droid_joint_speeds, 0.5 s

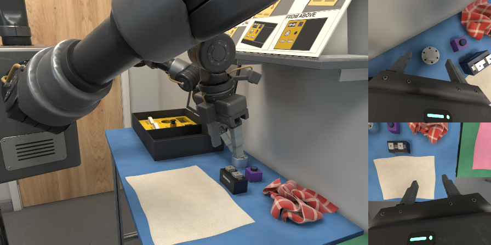R joints 148 61 -125 140 -77 15 -16, 398 -379 212, 26 0 -97, 0 -100 0, 60. L joints 103 -9 -126 65 -28 10 -56, 667 -130 76, 33 -46 -82, -81 -59 0, 86. Torso joints 645. Base. Camera 24 -784 434, 52 80 -30, 84 -54 1

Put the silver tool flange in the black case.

[-0.01, 0.00, 0.00, 0.00, 0.00, -0.01, 0.00, 0.45, -0.11, -0.08, 0.08, -0.21, -0.09, 0.03, -0.12, 0.22, 0.001, 0.000, 0.000, 0.000]
